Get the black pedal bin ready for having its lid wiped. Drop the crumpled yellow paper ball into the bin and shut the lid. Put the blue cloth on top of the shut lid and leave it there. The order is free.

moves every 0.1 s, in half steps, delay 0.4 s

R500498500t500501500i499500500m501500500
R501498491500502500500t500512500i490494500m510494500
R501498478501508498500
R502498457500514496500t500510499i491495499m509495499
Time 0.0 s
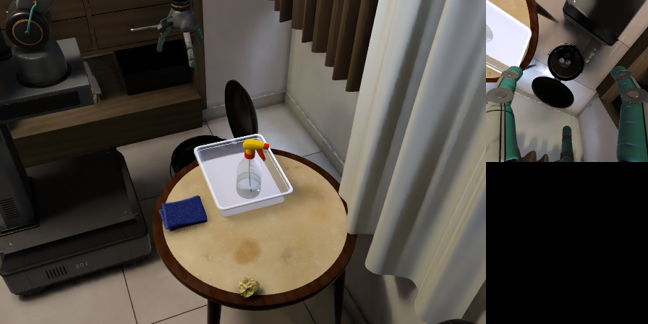C544 R455714601500600500463500593142t500418647i571541647m429541647e402595588

R504498437500520493500t500507499i491495499m509495499
R503498414500528493500t500506500i490495500m510495500
R504498392501534491500t500505500i490494500m510494500
R509496376500538488500t500506500i495497500m509495500
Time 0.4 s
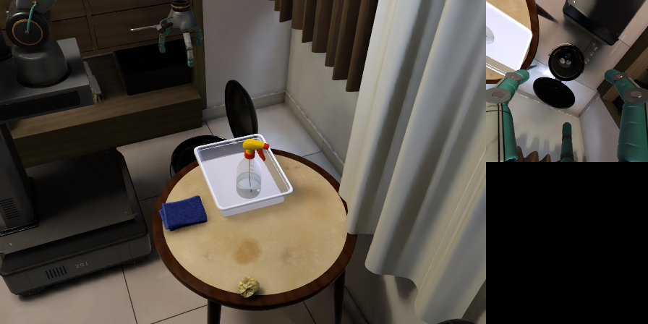C544 R456714599500600500465500594125t500429647i561535647m439535647e402595587

R512496371499538486500t500507500i496497500m504497500
R516494371499538486500t500508500i496498500m503498500
R520494373499538486500t500498500i498499500m502499500
R523492375499538486500t500504500i489494499m512493499
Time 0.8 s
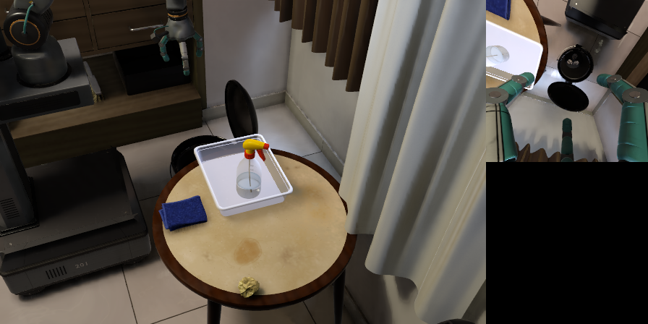C544 R457714584505600500482501598103t500437647i550529647m450529647e400593580

R526490374497538485500t500503500i499499500m501500500
R526488379498538483500t500505500m498501500
R522490381498536483500
R524492382498536483500
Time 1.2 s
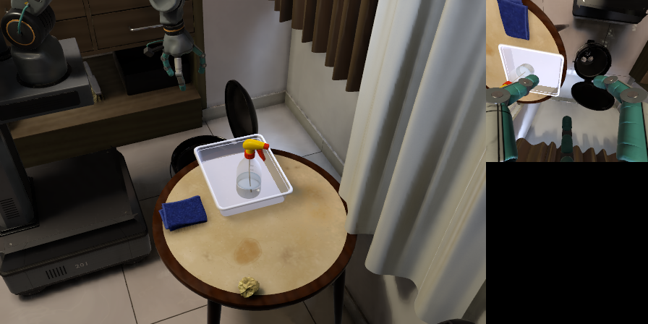C544 R460713561514599498506501600094t500442647i546527647m455526647e399592570

R527494380498536483500t500501500
R533494378498536483500
R535496379498534483500
R534498381498534483500
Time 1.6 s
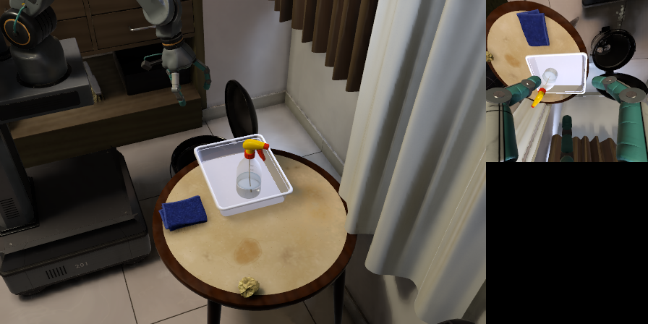C544 R465711539522597494528500596089t500447647i545526647m455526646e398593560

R534498381498532480500
R534496381498532480500
R533496383498532480500
R533496383496532479500
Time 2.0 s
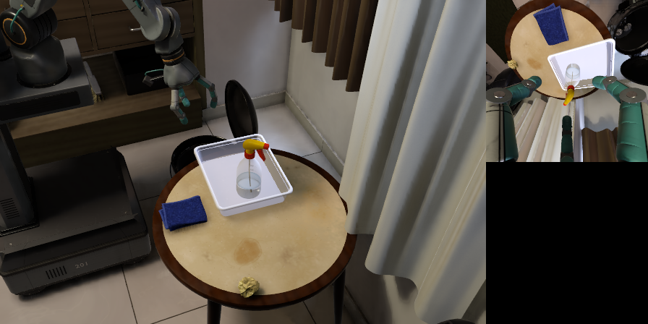C544 R471711517530595488548496588089t500448647i545526647m455526646e400596551

R535498382496532479500
R537498383497532477500
R539496384497532477500
R537494383495530476500
